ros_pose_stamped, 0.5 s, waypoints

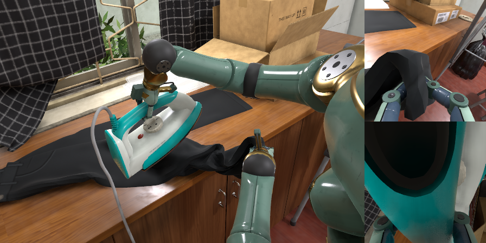R 432 -305 999, 38 -16 -91, -58 73 -37, 0, tips 0 -4 93, 0 0 92. L 140 -357 876, -15 -91 -38, -98 10 16, 0, tips 0 -2 94, 0 -6 99. Camera 233 253 1357, 15 -82 -55, -99 -14 -6
right_pose: {position: {x: 0.4318, y: -0.3048, z: 0.9987}, orientation: {x: -0.339, y: 0.917, z: -0.144, w: 0.152}}
right_gripper: {position: 0.0000}
right_thumb: {thumb_x: 0.0000, thumb_y: -0.0042, thumb_z: 0.0933}
right_index: {index_x: 0.0000, index_y: 0.0001, index_z: 0.0919}
left_pose: {position: {x: 0.1401, y: -0.3568, z: 0.8761}, orientation: {x: 0.590, y: -0.585, z: 0.323, w: 0.454}}
left_gripper: {position: 0.0000}
left_thumb: {thumb_x: 0.0000, thumb_y: -0.0020, thumb_z: 0.0936}
left_index: {index_x: 0.0000, index_y: -0.0060, index_z: 0.0986}

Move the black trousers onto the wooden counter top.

right_pose: {position: {x: 0.5471, y: -0.2181, z: 0.9552}, orientation: {x: -0.339, y: 0.917, z: -0.144, w: 0.153}}
right_thumb: {thumb_x: 0.0000, thumb_y: 0.0197, thumb_z: 0.0721}
right_index: {index_x: 0.0000, index_y: -0.0294, index_z: 0.0595}
left_pose: {position: {x: 0.1396, y: -0.3569, z: 0.8762}, orientation: {x: 0.589, y: -0.586, z: 0.323, w: 0.454}}
left_thumb: {thumb_x: 0.0000, thumb_y: -0.0267, thumb_z: 0.0675}
left_index: {index_x: 0.0000, index_y: 0.0360, index_z: 0.0423}
